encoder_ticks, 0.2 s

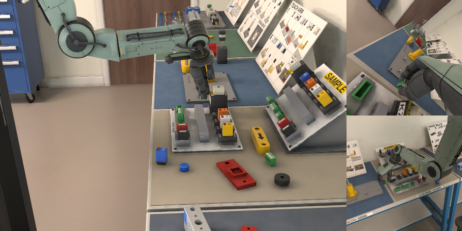R joints -18 13 80 35 -75 -85, 551 270 52, 21 2 -98, -9 100 0, 10, tips 19 41 148, 31 71 150, 8 70 150, -13 48 74. Torso joints 834. Base. Camera 603 -1085 595, -11 90 -42, 99 11 -3
1846,2201,2954,2442,1194,1080,10,19,41,148,31,71,150,8,70,150,-13,48,74,834,0,0,2048

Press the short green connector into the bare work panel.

1857,2128,3087,2381,1220,1244,0,21,62,142,30,61,147,7,60,146,-13,49,71,834,0,0,2048
